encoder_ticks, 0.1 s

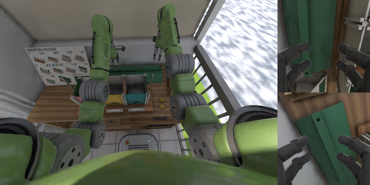R joints -2 57 38 15 125 141 -33, 687 -178 209, 0 0 -100, -94 34 0, 50, tips 19 -33 147, 18 33 147, -18 32 146, -18 -33 147. L joints -6 25 71 25 110 159 117, 612 139 209, 8 -1 -100, -100 -1 -8, 50, tips 19 33 146, 18 -33 147, -18 -33 147, -18 33 147. Torso joints 626. Base. Camera 99 -3 676, 50 -3 -86, -5 -100 0
2027,2697,2480,2217,3468,3658,1670,50,19,-33,147,18,33,147,-18,32,146,-18,-33,147,1975,2332,2856,2335,3303,3855,3383,50,19,33,146,18,-33,147,-18,-33,147,-18,33,147,626,0,0,2048

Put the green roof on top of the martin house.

2022,2651,2508,2207,3509,3601,1653,50,19,-33,147,18,33,147,-18,33,147,-18,-33,147,2001,2365,2798,2321,3379,3771,3432,50,19,33,146,18,-33,146,-18,-33,146,-18,32,147,627,0,0,2048
